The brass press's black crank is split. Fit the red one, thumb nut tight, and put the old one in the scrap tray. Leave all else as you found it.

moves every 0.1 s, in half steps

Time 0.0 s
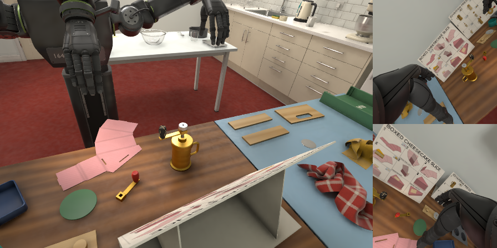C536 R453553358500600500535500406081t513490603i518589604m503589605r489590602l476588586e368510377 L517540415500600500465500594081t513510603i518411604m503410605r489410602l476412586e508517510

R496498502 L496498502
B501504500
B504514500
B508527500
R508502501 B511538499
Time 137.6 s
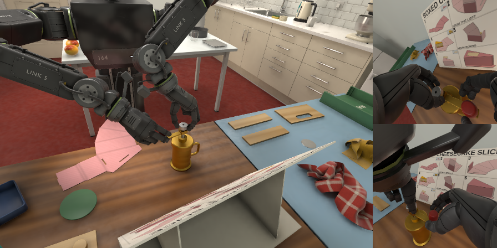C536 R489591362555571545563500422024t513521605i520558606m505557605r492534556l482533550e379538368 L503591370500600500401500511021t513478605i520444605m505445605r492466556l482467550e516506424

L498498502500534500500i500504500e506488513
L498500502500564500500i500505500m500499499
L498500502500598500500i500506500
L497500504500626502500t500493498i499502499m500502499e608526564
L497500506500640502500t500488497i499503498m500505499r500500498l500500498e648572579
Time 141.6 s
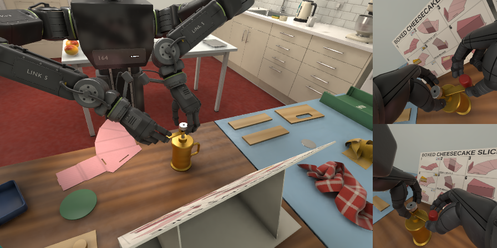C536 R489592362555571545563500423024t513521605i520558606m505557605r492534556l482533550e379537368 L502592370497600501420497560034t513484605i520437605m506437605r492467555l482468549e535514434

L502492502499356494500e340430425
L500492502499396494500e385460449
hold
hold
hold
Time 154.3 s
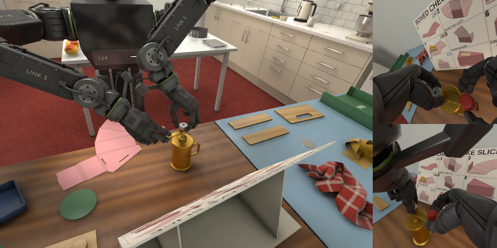C536 R489591362555571545563500423024t513521605i520558606m505557605r492534556l482533550e379537368 L503591369500600501405500532019t513478604i520449606m505444606r491466555l482467550e518503427

L497500506500632500500t500485497i499503499m500507498e627544569
L497498506500644502500t500486496i499506498m500507498r500500497e657588584
L499498506498648502500t500485496i499507498m500508497l501500498e654606594
L502498504496648502500m499509497r500500498e631606597
L505498505496644500500r500500498l500500498
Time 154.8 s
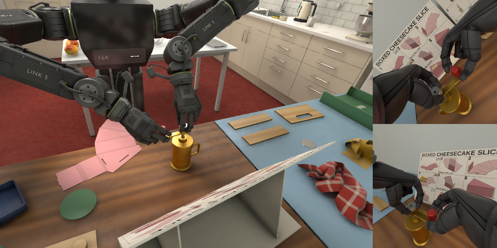C536 R489591362555571545563500422024t513521605i520558606m505557605r492534556l482533550e379537368 L502591370499600503471497596016t514475604i520448605m505444605r492466552l483467547e543516442

L505498505496638500500r500500498l500500498
L504498503496632500500r500500498
L504498500496626502500
L504498500497624504500t499486496i498508498r500499498l500499498
L504500500498630504500
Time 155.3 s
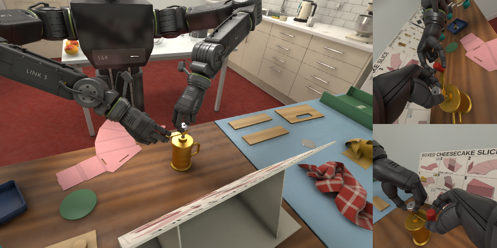C536 R489591362555571545563500422024t513521605i520558606m505557605r492534556l482533550e379537368 L502591371502600502557497582016t514475604i520448605m505445605r492466550l482466545e551527450

L502500500499640506500e490578447
L500500500501648506500
L498500500501638508500t497486495i499508497r500499499l500499499
L496498500499598508500
hold
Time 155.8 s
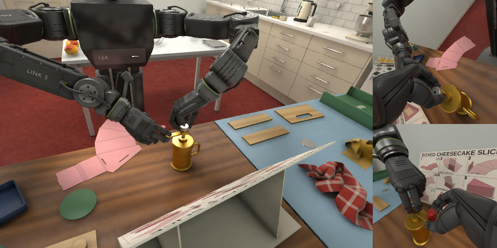C536 R489592362555571545563500422024t512521605i520558606m505557605r492534556l482533550e379537368 L503591370501600500600499507016t513475604i520449605m504445605r492465548l482465543e548539439

L498498502500522502500
Li499506498r500499499
hold
hold
L498500500500498500500t499490498i499504499m500506498e498494498
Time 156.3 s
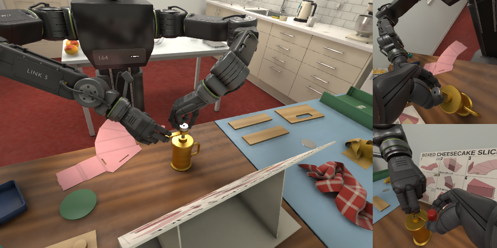C536 R489591362555571545563500422024t512521605i520558606m505557605r492534556l482533550e379537368 L503591370500600500600500498016t513475604i520449605m504445606r492464547l482465543e547540437

L498500500500492500500t500498500i500501500m500501500
L498500502500478500500t500501500i500499500m500499500
L498500502500460500500t500501500i500499500m500498500
L498500502500424500500t500502500i500498500m500498500e528482549
L498500500500390498500t500502500i500497500m500497500
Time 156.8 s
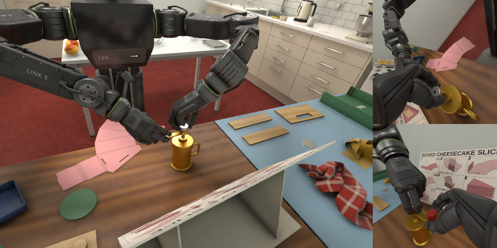C536 R489592362555571545563500422024t513521605i520558606m505557605r492534556l482533550e379537368 L503591370500600501599499517021t513478605i520447605m505443606r492464547l482465543e549538441

L498498500498370498500t500506500i500491500m500494500r500501502l500500501e526444565
L496496502496366500500i500490499r500503503l501503503
L494496503496370502500i499491499r500501505l500501503
L492496503497378504500i500497500r500501503l500501505e492444515
L492496503496380502500i500501501r500500502l500500504e492472499
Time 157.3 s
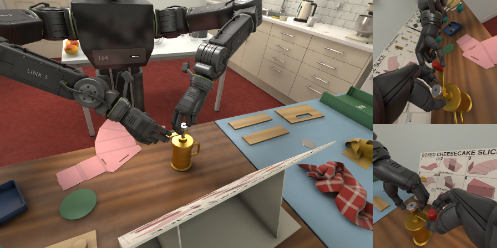C536 R489591362555571545563500423024t513521605i520558606m505557605r492534556l482533550e379537368 L503592370501600502549497587035t513483605i520435605m505437606r492466551l482466546e551525450

L494496499496372500500r500500502e485488476
L498494496494360499500m501501499r500500502l501501502
L497492494494350499500e447476424
L497494494494346497500r500500502e422460407
L498494496496346497500e391432398
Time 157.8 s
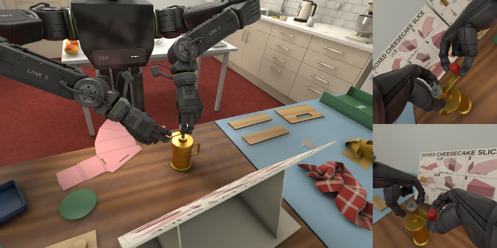C536 R489592362555571545563500422024t513521605i520558606m505557605r492534556l482533550e379537368 L502592370498600502460497591034t513484605i520437606m505438605r492466554l482467550e545521441

L498496498497348494500e359412400
L500496500499348494500r500500501e336408407
L502494502499356494500e344430424
L502492502499396494500
L500492502
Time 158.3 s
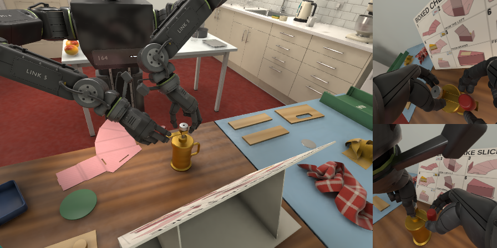C536 R489591362555571545563500423024t513521605i520558606m505557605r492534556l482533550e379537368 L503592370499600500402499518034t513484605i520437606m506438605r492466555l482468550e519507425

hold
L500498502500492498500
hold
hold
hold
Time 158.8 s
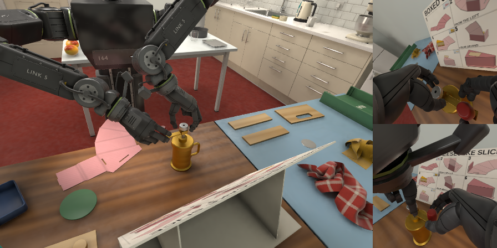C536 R489591362555571545563500422024t513521605i520558606m505557605r492534556l482533550e379537368 L503591369500600500400500508034t513484605i520437606m506438605r492466555l482468550e516506424

L500498502500502500500t500496500i500505500m500503501
L500498504500504500500t500494500i500507500m500504501
L500498504500506500500m500505500
L500498502500506500500t500495500i500507500m500506500
L500498502500508500500t500495500i500507500m500506500
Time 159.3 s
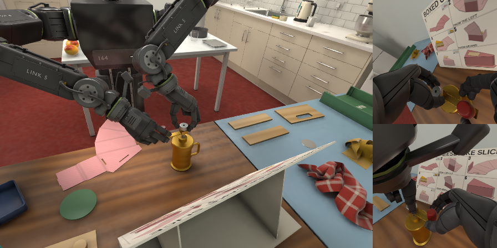C536 R489591362555571545563500422024t513521605i520558606m505557605r492534556l482533550e379537368 L503591370500600500401500510022t513478605i520445606m506443606r492466555l482468550e516506424

L500500502500512500500t499500500i500507500m500506500
L498500502500524500500t500495499i500503499m500502499
L498500502500542500500t500488497i499504498m500503498r500500498l500500498e516490516
L498500502500572500500t501482494i499506497m499505497
L498500504500600500500m499506497r500500497e564496547
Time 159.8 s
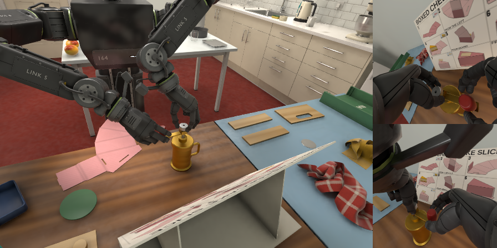C536 R489591362555571545563500423024t513521605i520558606m505557605r492534556l482533550e379537368 L503591369500600500405500531018t513477605i520447606m505445605r492466554l482467549e518504426

L497498504500620502500t501484495i498509497m500509497l501500498e608534562
L497498506500628502500i498510497m500509497r500500498e642576576
L499498506500632502500t500485496r500500498l501500498e649608585
L503498506498632500500
L502498504498632500500r500500498l500500498
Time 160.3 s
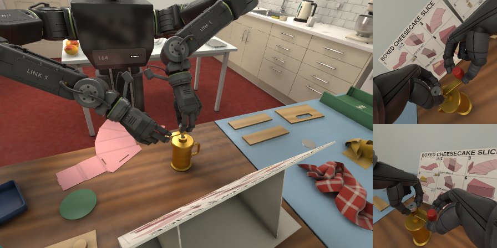C536 R489592362555571545563500422024t512521605i520558606m505557605r492534556l482533550e379537368 L502591370500600502460498592017t513476604i520448605m505445605r492467551l483467546e542516441

L500498504496626500500e567562569
L500498502496592500500t501484495m500508497r500500498l500500498
hold
L502498502496522502500
Lr499499499l500499499
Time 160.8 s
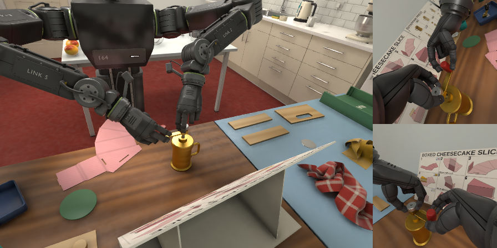C536 R489591362555571545563500422024t513521605i520558606m505557605r492534556l482533550e379537368 L502591370500600500517500599017t513477605i520448605m505445605r492467549l483467544e550524450

hold
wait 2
Lt500488497i499506498m500506498r500499499l500499500
Lt500496499i500502499m500502499r500499500l500499500
Lt500501500i500499500m500499500r500501500l500501500
Lt500501500i500499500m500499500r500501500l500501500
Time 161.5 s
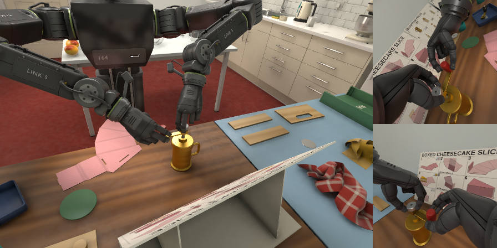C536 R489591362555571545563500422024t513521605i520558606m505557605r492534556l482533550e379537368 L503591370500600500518500598021t514478605i520446606m505444605r492466548l482466543e551524450

Lt500502500i500498500m500498500
Lt500502500i500498500m500498500
Lt500505500i500493500m500494500r500500501l501500501
Lt499510500i500488500m500490500
Lt499508500m500492500r500499504l500500503
Lr500500504
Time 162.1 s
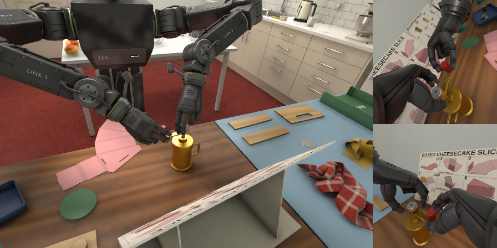C536 R489591362555571545563500422024t513521605i520558606m505557605r492534556l482533550e379537368 L503591370500600500518500598041t513487605i520434606m505434606r492466550l482467545e551524450

hold
Ll500499503
L498496500500496500500r500500502l500500503
L498484502500468500500l500500502
L500470502500436500500r500500502
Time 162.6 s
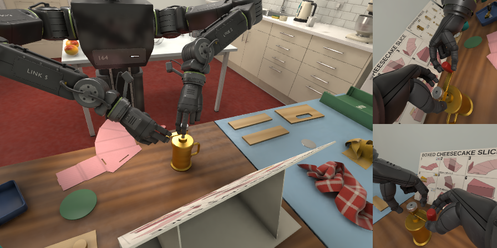C536 R489592362555571545563500422024t513521605i520558606m505557605r492534556l482533550e379537368 L503590370499600500510500600043t513489605i520433606m505433606r492466554l482467549e550524450

L500458502500412498500r500500502l501500501
L500456500500400498500e458460455
L498466500500396498500e447458442
L498478500500398498500e434446437
L498490500498426498500e444456450
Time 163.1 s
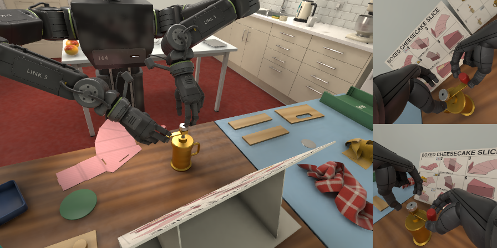C536 R489591362555571545563500422024t513521605i520558606m505557605r492534556l482533550e379537368 L503584370499600501452499588043t513489605i520433606m505433606r492466555l482467550e543517442

L500494502498456498500
hold
hold
hold
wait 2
Lt500502500i499497500m500504498
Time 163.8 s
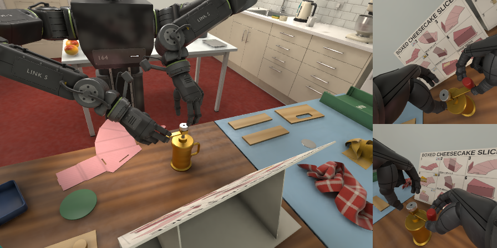C536 R489591362555571545563500422024t513521605i520558606m505557605r492534556l482533550e379537368 L503584370500600500436500577043t513489605i520433606m505433606r492466555l482467550e539513439

Lt500509501i497490501m499518489
Lt500516500i495483500m499528473
Lt500519498i495482498m500523465
Li495489497m501512472
Li497495498m501503484
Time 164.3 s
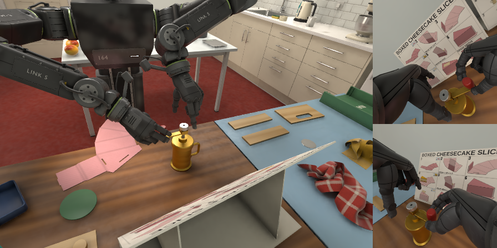C536 R489591362555571545563500422024t513521605i520558606m505557605r492534556l482533550e379537368 L503584370500600500436500577057t512507604i514413605m505463570r492466555l482467550e539513439

Lm500501493
Lm500500496
hold
hold
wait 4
L500500502495502509500t500495501i499506501
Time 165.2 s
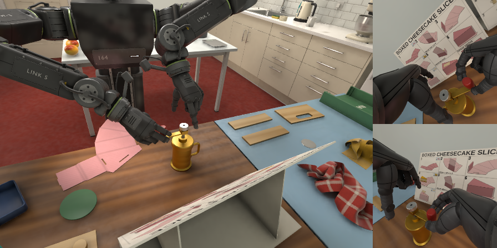C536 R489591362555571545563500422024t513521605i520558606m505557605r492534556l482533550e379537368 L503584370500600500436500577060t512510603i513411604m505463562r492466555l482467550e539513439

L500502504486504520500t500488501i499512501
L504506503476508535500t500484501i500516501
L507508505467510546500t500486500i500514500
L509510507462512555500t500487500i500513500
L509512509459514561500t500495500i500505500e570580594
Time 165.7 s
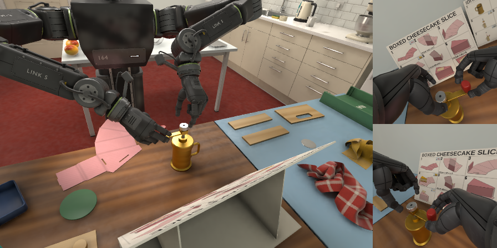C536 R489591362555571545563500422024t513521605i520558606m505557605r492534556l482533550e379537368 L503585370473595483441498581029t512490604i512433605m505463562r492466555l482467550e549521449

L507514509455510562500t501490500i501510500m500500498r500500498l500500499
L507516509453502562500t500497500i500502500m500500501r499500500l500501500
L505516509452488556500t500496500i500505500m500501500r500500499
L503518510454474552500t500501500i500498500m500500501r500500501
L499520510457458541500t500501500
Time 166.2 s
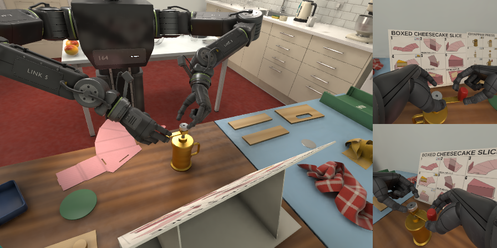C536 R489591362555571545563500422024t513521605i520558606m505557605r492534556l482533550e379537368 L503588370444569454437501578022t513485604i513437605m505464562r492466555l482468550e558539465

L497518508462444533500
L495514507467434524500
L493510507470430520500e482582448
L491508505476434517500e473590441
L486506504480446515500e469616459
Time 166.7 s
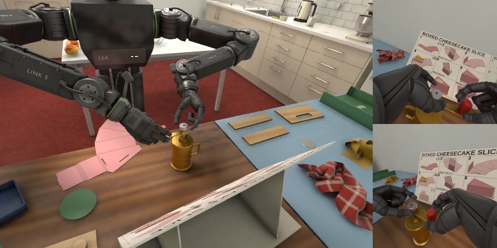C536 R489591362555571545563500422024t513521605i520558606m505557605r492534556l482533550e379537368 L503590370462549422411502545024t513486604i513436605m505463562r492466555l482468550e557555461

L467500496485468510500e450664484
L469502494489482507500e422712521
L500510500495482505500e400726558
L523518505496478502500e397692565
L529522507498478502500e404642554
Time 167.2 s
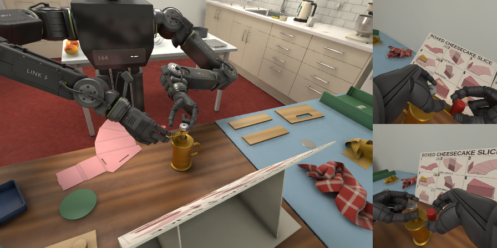C536 R489591362555571545563500422024t513521605i520558606m505557605r492534556l482533550e379537368 L501591369471543415405501532024t513486604i513436605m505463562r492466555l482468550e544591464

L519518504498482502500e427590533
L508512501e454550516
Le477524507
hold
hold
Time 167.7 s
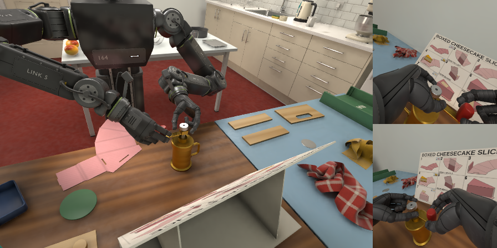C536 R489592362555571545563500422024t513521605i520558606m505557605r492534556l482533550e379537368 L503593369476543413404500527024t513486604i513436605m505463562r492466555l482468550e535602468

hold
L498498498t500496500i500503500e492508497
L495498493t500495500i500504500e485514494
L495498489t500495500i500504500e479518492
L494498487t500496500i500504500e477518493
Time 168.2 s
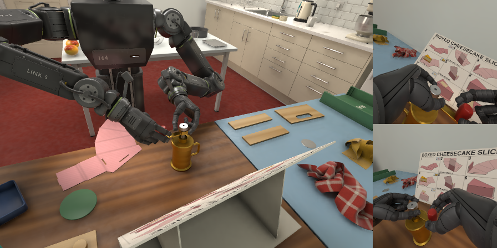C536 R489591362555571545563500422024t513521605i520558606m505557605r492534556l482533550e379537368 L503593368476543413404500526018t513481604i513439605m505463562r492466555l482468550e533604467

Lt500496500i500504500
Lt500496500i500504500
L498500498t500496500i500504500
Lt500496500i500504500
Lt500496500i500504500
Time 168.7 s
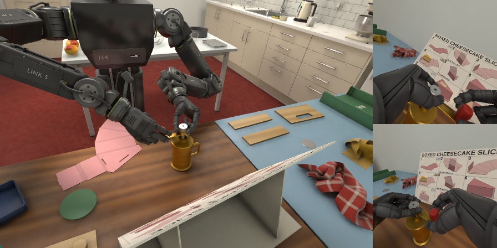C536 R489591362555571545563500422024t513521605i520558606m505557605r492534556l482533550e379537368 L502593367476543413404500526010t513476605i513445605m505463561r492466555l482468550e531605467

Lt500496500i500504500
Lt500501500i500504500
Li500505500
Li500505500
hold
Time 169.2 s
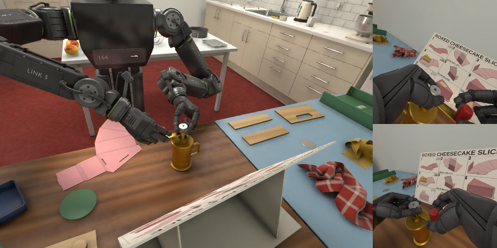C536 R489591362555571545563500422024t513521605i520558606m505557605r492534556l482533550e379537368 L502593367476543413404500526008t513477605i513450606m505464561r492466555l482468550e531605467

L498500498500502498500t501480494i503517493m500500499r500500499l500499499
L498500498500514498500t504464483i507531480m500500498r500500497l500500498
L498500498500528498500t506457473i509538470m500500497l501500498
L498498500500540500500t504463479i507530478m500500498l501500498
L498496504500546500500t503469484i505523486m500499498r500500498l501499498
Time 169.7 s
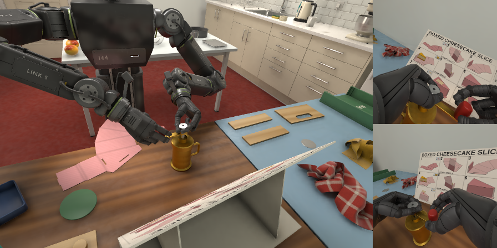C536 R489592362555571545563500422024t513521605i520558606m505557605r492534556l482533550e379537368 L502593366464543417408501540000t515471603i515459602m505461555r492467553l483467547e535602470

L498496504500548500500t502470485i504521488r500500498
L498496504500550500500t503466481i505524485r500500498l500500498
L498496504500550500500t503463477i506528479r500500498l500500498e560432527
L498496504500550500500t504462475i507530477r500500498
L498496504500550500500t504463476r500499498l500500498
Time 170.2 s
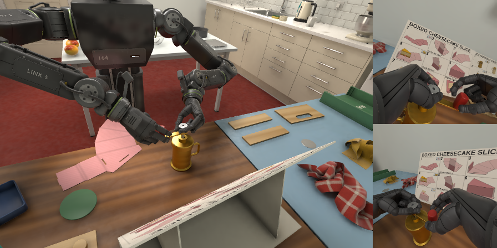C536 R489592362555571545563500422025t513520605i520558606m505557605r492534556l482533550e379537368 L501593367439543434427501568000t515470602i515458602m505459554r492467549l482467545e546591476

L498496504500550502500i507529478m500502500r500499498l500499498
L498496504500550500500
L498496504500548500500
L500494504500534500500
Lm500502500r500499499l500499500
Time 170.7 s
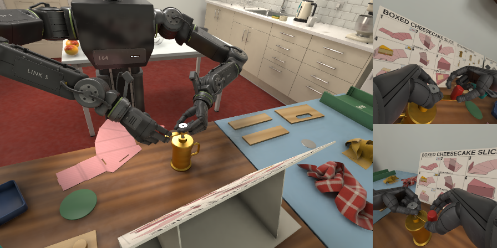C536 R489592362555571545563500422026t513519605i520558606m505557605r492534556l482533550e379537368 L500593368422543455450501587000t515470602i515458602m505459554r492466548l482466543e554577476

Rt500503499
hold
L500498504500502500500
hold
Rt499503500
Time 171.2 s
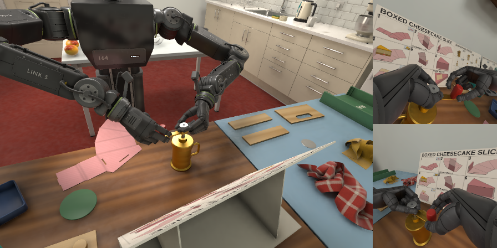C536 R489591362555571545563500422025t513520604i520558606m505557605r492534556l482533550e379537368 L500593368421542456452501588000t516470602i515458602m505460554r492465547l482465543e555575476

hold
L496498502502502500500
L495498505502514500500
Rt499503499 L493500505502530500500
L497500504502536498500
L502498502500532498500e514434468
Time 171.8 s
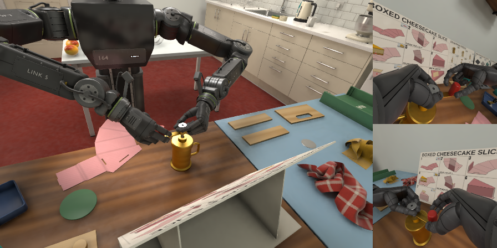C536 R489592362555571545563500422025t511520604i520558606m505557605r492534556l482533550e379537368 L499593369416543467463500593000t516470602i515458602m505460553r492465547l482465543e557567473

Rt501504499 L504496500500528498500
L500494500500530500500
L498494502500538500500t502463476i507529479m500502500r499499500
L498494504500540502500t501464477i506528480
L498494504498530502500t499470484i504522487r500499499l500500499
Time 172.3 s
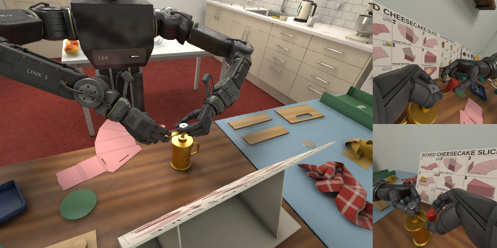C536 R489592362555571545563500422025t512521604i520558606m505557605r492534556l482533550e379537368 L500593369411543486484499599000t516470602i515458602m505460553r491464547l482465543e556568469

Lt499473486i504519489m500502500
Rt500504500 L498496504498508500500t499472486i504520489
L498496504
Lt500469483i505524486l500500501
Lt501465479i506527482r499500501
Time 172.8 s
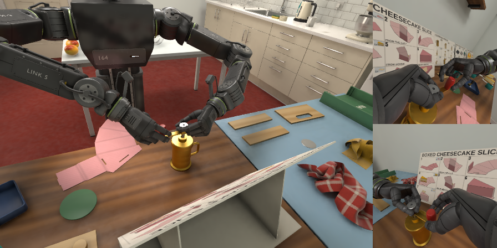C536 R489591362555571545563500422024t513521605i520558606m505557605r492534556l482533550e379537368 L500593369410542492492500600000t516470602i515457603m505460553r492464546l481465542e555570468

L500496502t499477490i503518491m500501500
Rt500504499 L508496503t499496499i500503499m500500501r500500499l500500499
L515498504500492498500t500501500i500499500r501500499l500500499
Rt500504499 L517498504502474498500t500501500i499499500
L511500505502462498500t500501499i500499499e517454524
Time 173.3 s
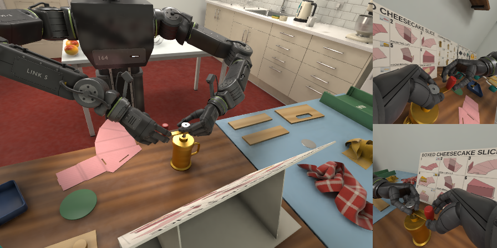C536 R489591362555571545563500422021t513524604i520558606m505557605r492534556l482533550e379537368 L502593369411543486484500599003t516473603i514455603m505460553r492464546l481465542e556569470

Rt499500500 L507498505500460500500t500501500i500499500e519444520
Rt500497501 L504500503500464500500t498508501i499489501m500500502r500501503l500500501e515442508
L501498506498470500500t497514501i499481501m500502503l501502504
L493496507498478502500t496516501i499479501m500504505r500502506l501502506
Rt500499500 L491494509498478502500t496512500i499487501m500502504r499501503l501501503
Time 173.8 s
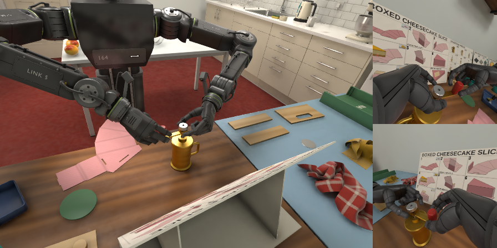C536 R489592362555571545563500422024t513522605i520558606m505557605r492534556l482533550e379537368 L503593369416543468464500593024t514486604i513437604m505462557r492465550l482466545e559560473

L493496507498476502500t498502501i499498501m500501504r500502503l500500501e490552521
L497498504500462500500t500497500m500500504r500501503l500500501
L498498502498444498500t501495500
L500496502498426500500r500499503l501501503
L502494504496414500500
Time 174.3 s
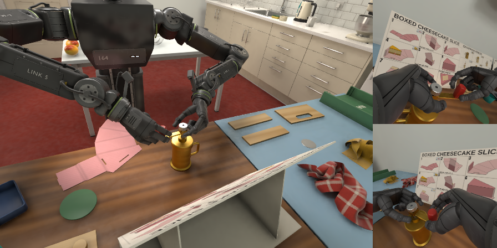C536 R489592362555571545563500422024t513521605i520558606m505557605r492534556l482533550e379537368 L501594369430544444437499578025t513486604i512435605m505463562r492466555l482467549e555575478

L504492503494410501500e433620476
L500492504494410501500l500500501e422614453
L498492504496420500500
L495494505496434502500
L495498505498452502500
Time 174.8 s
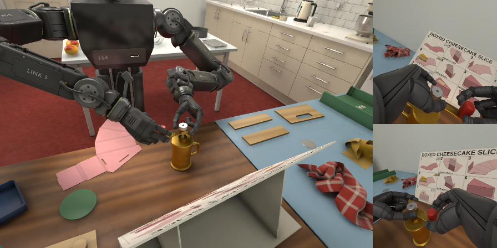C536 R489592362555571545563500422024t513521605i520558606m505557605r492534556l482533550e379537368 L503593369469542415406501535024t513486604i512435605m505463562r492466556l482467550e542595471

hold
hold
hold
hold
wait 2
Li500501500
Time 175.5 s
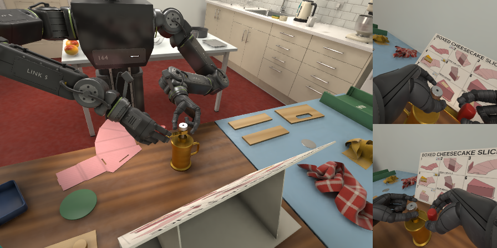C536 R489591362555571545563500422024t513521605i520558606m505557605r492534556l482533550e379537368 L503593369476542412404500526024t513486604i512435605m505463562r492466556l482467550e537600467

L494498499t499496500i500506500e491508495
L491498495e485512492
L491498491t500496500i500506500e480516488
L493498489t500496500i500506500e478516488
L495498491t500496500i500506500e483512492
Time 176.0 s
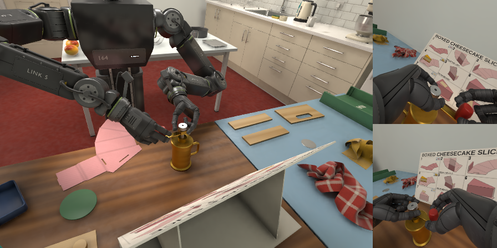C536 R489591362555571545563500422024t513521605i520558606m505557605r492534556l482533550e379537368 L502593368476542413404500527015t512481604i512443606m505463562r492466556l482467550e535602466

Lt500496500i500506500
Lt500496500i501506500
Lt500496500i501506500
Lt500496500i501506500
Lt500501500i500506500
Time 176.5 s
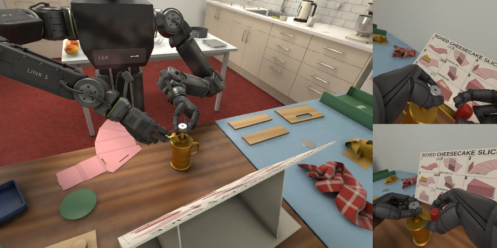C536 R489591362555571545563500422024t513521605i520558606m505557605r492534556l482533550e379537368 L502593367476542413404500527008t513477605i513450606m505463561r492466556l482467550e533603466

Lt501491498i502510497
Lt503474490i505526486m500500498r499500498l500500498
Lt506459477i509536473m500500497
Lt507457473i509536471r500500497l501500498
Lt505462479i507529479m500500498l501500498
